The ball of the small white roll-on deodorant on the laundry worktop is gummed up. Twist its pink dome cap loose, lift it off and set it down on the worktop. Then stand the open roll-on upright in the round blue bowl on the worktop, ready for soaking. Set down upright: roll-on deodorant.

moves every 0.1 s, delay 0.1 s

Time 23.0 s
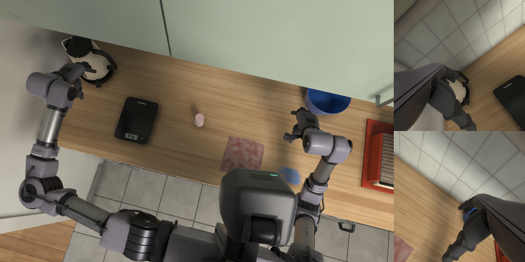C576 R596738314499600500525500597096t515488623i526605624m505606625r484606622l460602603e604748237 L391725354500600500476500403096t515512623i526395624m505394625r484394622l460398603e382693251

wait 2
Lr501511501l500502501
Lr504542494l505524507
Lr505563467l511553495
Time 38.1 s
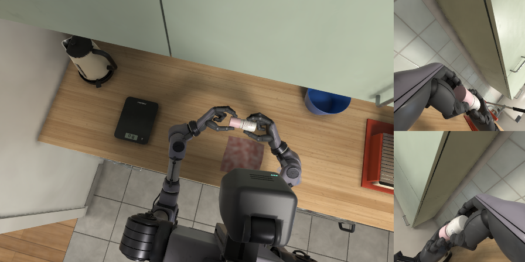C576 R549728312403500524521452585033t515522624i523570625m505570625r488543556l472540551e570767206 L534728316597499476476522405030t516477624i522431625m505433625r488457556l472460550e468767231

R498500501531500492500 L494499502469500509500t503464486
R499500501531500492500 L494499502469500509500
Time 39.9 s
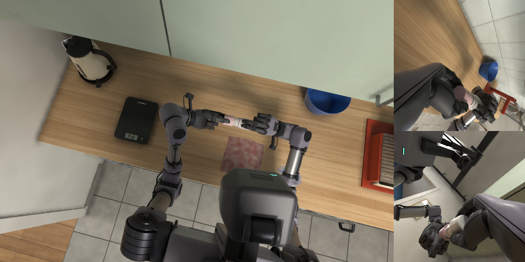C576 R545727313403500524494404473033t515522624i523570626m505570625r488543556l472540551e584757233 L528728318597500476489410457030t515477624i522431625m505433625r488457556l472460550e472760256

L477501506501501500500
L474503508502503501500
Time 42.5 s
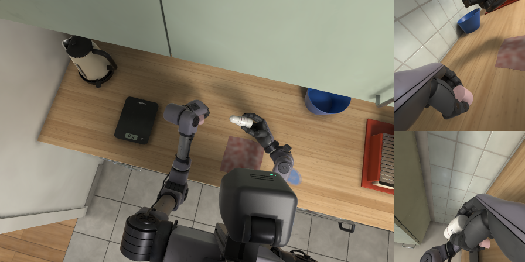C576 R547735318409464520510529595033t515522624i523570626m505570625r488543556l472540551e561766208 L503776334502600496421499439030t516476624i522431625m505432625r488457556l472460550e478761251

R498505504478486515500 L499533500503502501500
R498505504479486515500 L499527500
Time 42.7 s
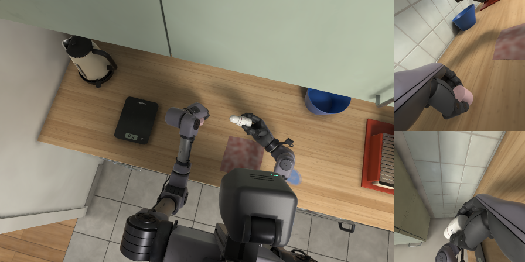C576 R546737318411457517495545589033t515522624i523570626m505570625r488543556l472540551e564766210 L503784334500600500419500441030t516476624i522431625m505432625r488457556l472460550e478762248

R498505504479486515500 L499519500
R498505503479486515500 L500510500
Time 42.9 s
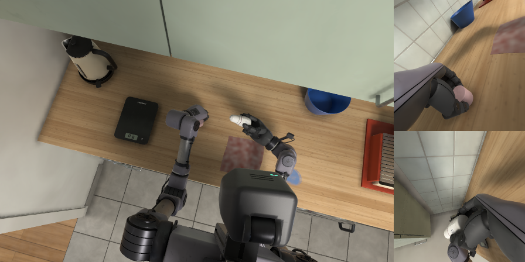C576 R546737319415449515480558579033t515522624i523570626m505570625r488543556l472540551e567766213 L503789334500600500419500441030t516477624i522431625m505433625r488457556l472460550e477763246

R498506503479486515500
R498506503478486515500
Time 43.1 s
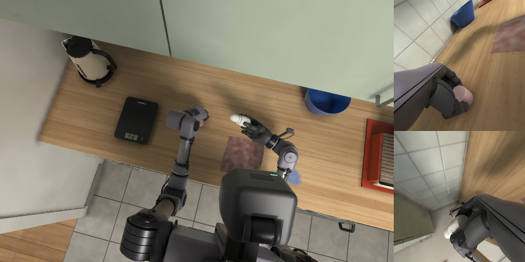C576 R546738320420442516465566566033t515522624i523570626m505570625r488543556l472540551e570765215 L503789334500600501419501441030t516477624i522431624m505433625r488457556l472460550e476763245

R498505502478486514500
R497505502479487514500
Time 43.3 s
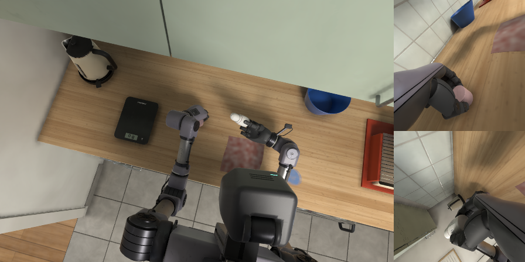C576 R545739321425436518451571550033t515522624i523570626m505570625r488543556l472540551e573764218 L503789334500600501419501441030t516477624i522431624m505433625r488457556l472460550e476763245

R498504501483489512500
R498503501487491509500
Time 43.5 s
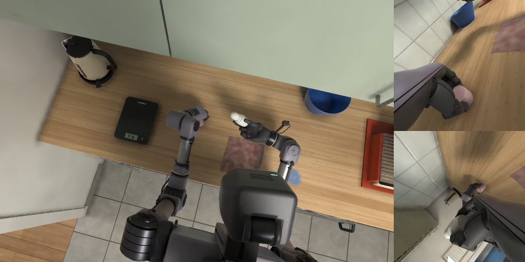C576 R545740321430431521439572533033t515522624i523570626m505570625r488543556l472540551e574764220 L503789334500600501419501441030t516477624i522431624m505433625r488457556l472460550e476763245

R499501501493495505500
R500500500
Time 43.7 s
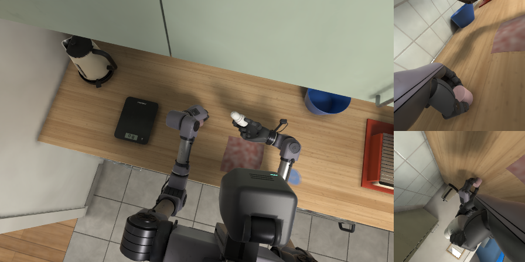C576 R545741322433429523433571524033t515522624i523570626m505570625r488543556l472540551e575763222 L503789334500600501419501441030t516477624i522431624m505433625r488457556l472460550e476763245

hold
hold
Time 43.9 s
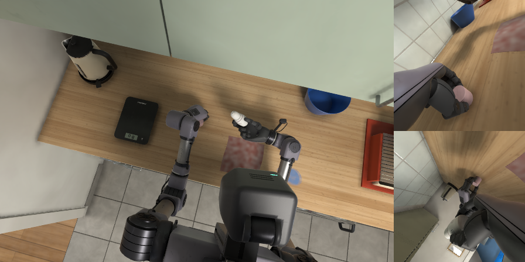C576 R545741322434429523433570523033t515522624i523570626m505570625r488543556l472540551e576763223 L503789334500600501419501441030t516477624i522431624m505433625r488457556l472460550e476763245

Lt502473491i499515496m500512495
L500505499t500490498i500505499m500504499
Lt500501500i500499500m500500501
L500504498m500499500
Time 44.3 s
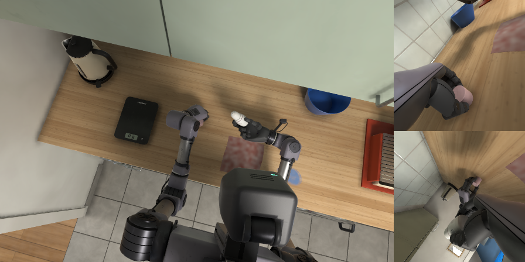C576 R545741322433429523433571523033t515522624i523570626m505570625r488543556l472540551e576763223 L503789334500600501419501441031t516478624i522431624m505433624r488457556l472460550e476763245

Li500499500m500499500
L500500499t501500500i500499500m500499500
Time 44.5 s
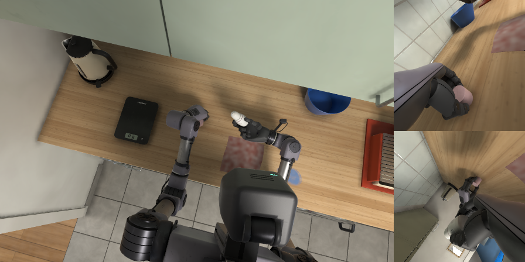C576 R545741322433429523433571523033t515522624i523570626m505570625r488543556l472540551e576763223 L503790334500600500419500441034t516479624i523430625m505432625r488457556l472460550e476763245

L500492499t500502500i500497500m500497500
L500482500500501500500t500506500i501492500m500492500r500501503l500501503
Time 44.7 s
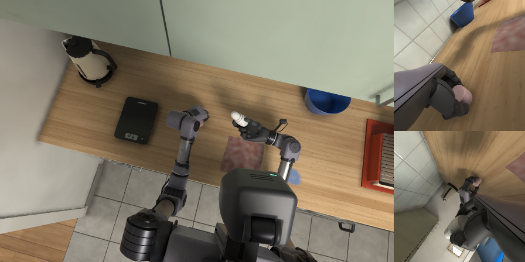C576 R545741322433429523433571523033t515522624i523570626m505570625r488543556l472540551e576763223 L503790334500600500419500441035t516480624i523429625m505431625r488457556l472460550e476763245

R500500500 L502472500500503498500t499509500i501489501m500489500r500502506l501502505
L504464500500506494500i501491501m500491500r500503507l501502506
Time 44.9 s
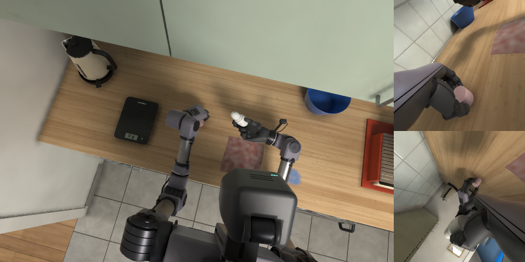C576 R545741322433429523433571523033t515522624i523570626m505570625r488543556l472540551e576763223 L503786334500600500419500441040t516482624i523426625m505428625r488457556l472460551e477763246

L506460498500510489500t500503500r500502506l500501505
L508458498501514485500i500499500r500501504l500501504
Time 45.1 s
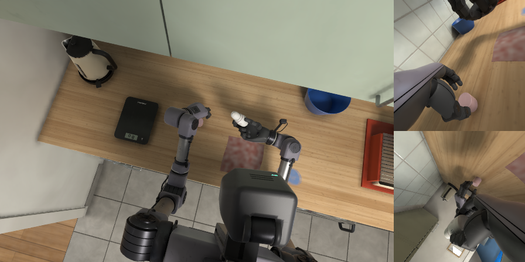C576 R545741322433429523433571523033t515522624i523570626m505570625r488543556l472540551e576763222 L504778334504600500417504445053t515488624i524418626m505420625r489459561l473462555e476762249

L509457498501516482500i500502500
L509456498500517481500r500500502
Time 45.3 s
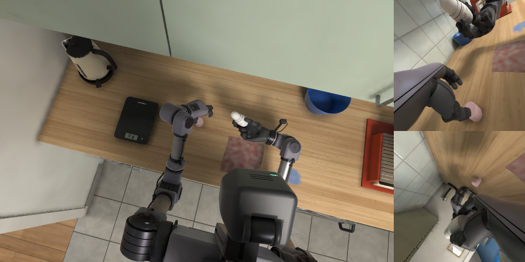C576 R545741322433429523433571523033t515522624i523570626m505570625r488543556l472540551e576763222 L506769333515599501412514454055t515488624i524417626m505419625r489460564l473462558e470761253

L509457498500517481500r500500501
L510457498500517481500
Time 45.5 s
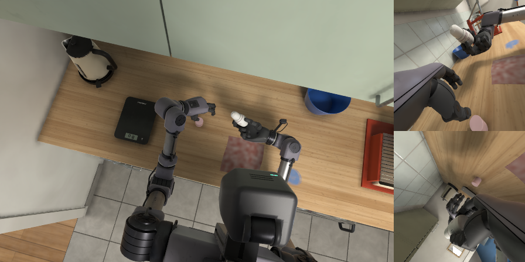C576 R545741322433429523433571523033t515522624i523570626m505570625r488543556l472540551e576763222 L509759333528596499410526465054t515488624i524418626m505419625r489460565l473463559e462759258

L511456498500517481500
L511456499500517481500
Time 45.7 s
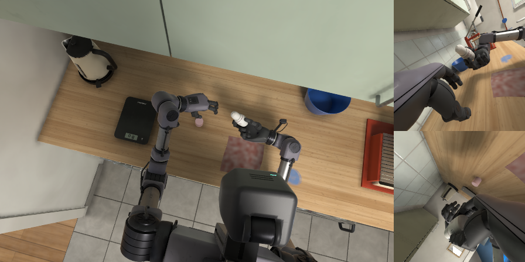C576 R545741322433429523433571523033t515522624i523570626m505570625r488543556l472540551e576763222 L512750332540591495410538477054t515488624i524419626m505419625r489460566l473463559e456756264

L510458499500516481500
L511459499500516482500
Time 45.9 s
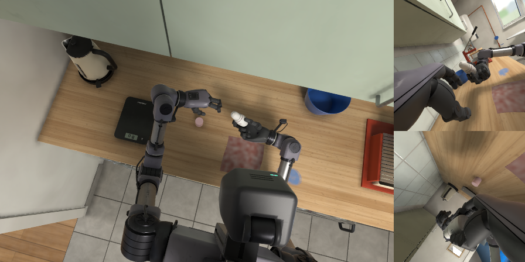C576 R545741322433429523433571523033t515522624i523570626m505570625r488543556l472540551e576763222 L515740331551585489414550489054t515488624i524419626m505419625r489460566l473463559e452752269

L516465497500513485500
L522473495500509489500
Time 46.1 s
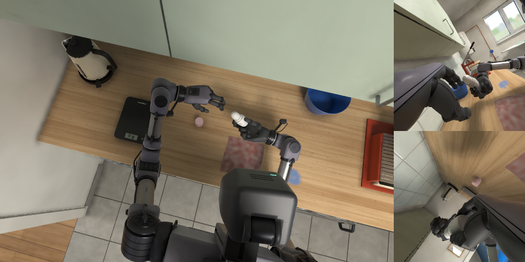C576 R545741322433429523433571523033t515522624i523570626m505570625r488543556l472540551e576763222 L517731331561578483421561499054t515488624i524419626m505419625r489460566l473463559e451748274

L523486492500505494500
L521494492
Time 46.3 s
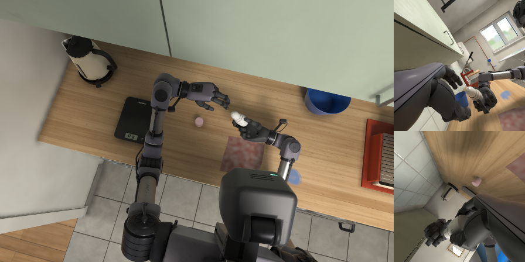C576 R545741322433429523433571523033t515522624i523570626m505570625r488543556l472540551e576763222 L522724330566572478427568505054t515488624i524419626m505419625r489460566l473463559e455747277

L512499496
hold
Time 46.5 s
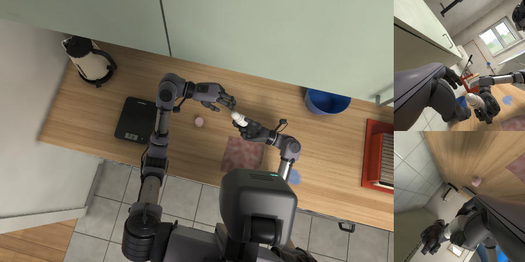C576 R545741322433429523433571523033t515522624i523570626m505570625r488543556l472540551e576763222 L527723328567571477428569507054t515488624i524419626m505419625r489460566l473463559e460747277

hold
hold
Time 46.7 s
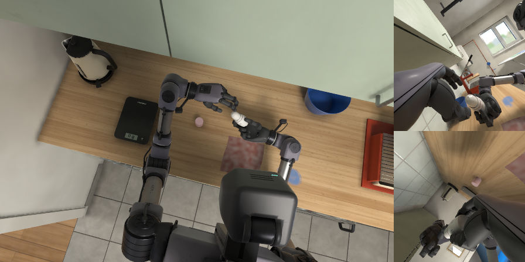C576 R545741322433429523433571523033t515522624i523570626m505570625r488543556l472540551e576763222 L528723328567571477428569507054t515488624i524419626m505419625r489460566l473463559e461747276

L505505498t500498500i500502500m500501500
L510510496t500495500i500505500m500505500
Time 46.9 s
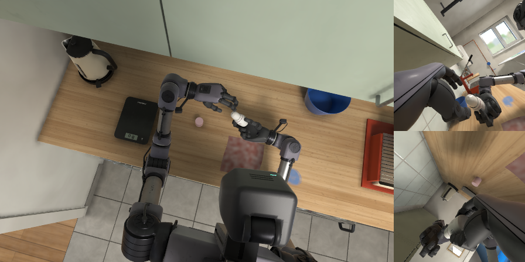C576 R545741322433429523433571523033t515522624i523570626m505570625r488543556l472540551e576763222 L528723328567571477428569506054t515488624i524419626m505419625r489460566l473463559e461747276

L513513495
L513514495t499495500i500505500m500505500
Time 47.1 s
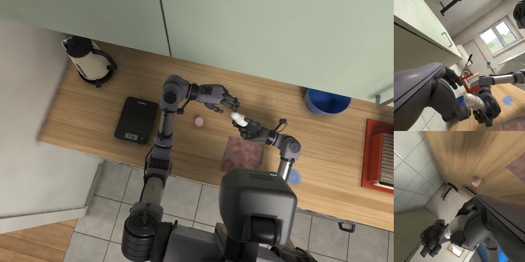C576 R545741322433429523433571523033t515522624i523570626m505570625r488543556l472540551e576763222 L530725327567571477428569506051t516486624i523421626m505420625r489460566l473463559e463749275

L512514495t499496500i499506500m500505500
L511511496t500496500i499506500m500505500
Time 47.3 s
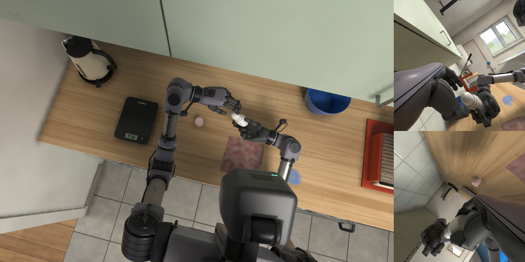C576 R545741322433429523433571523033t515522624i523570626m505570625r488543556l472540551e576763222 L533728326567571477428569506044t515483624i523424626m505424625r489460566l473463559e466750273

L506507498t500496500i499506500m500505500
Lt500496500i499506500m500504500
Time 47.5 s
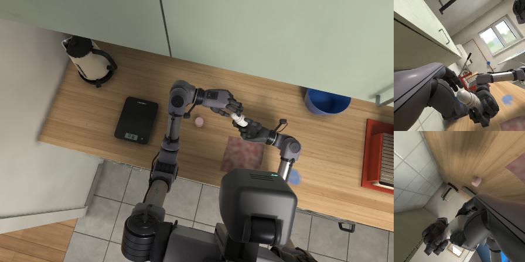C576 R545741322433429523433571523033t515522624i523570626m505570625r488543556l472540551e576763222 L535731325567571477428569506038t515481624i523428626m505427625r489460566l473463559e469751271

Lt500496500i499506500m500504500
Lt500496500i499506499m500504500
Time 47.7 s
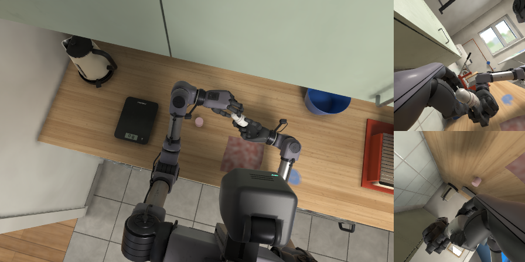C576 R545741322433429523433571523033t515522624i523570626m505570625r488543556l472540551e576763222 L536731325567571477428569506033t515478624i522432626m505430625r489460566l473463559e469751271

L501500500t500495500i500501499m500504500
Lt500495500m500504500
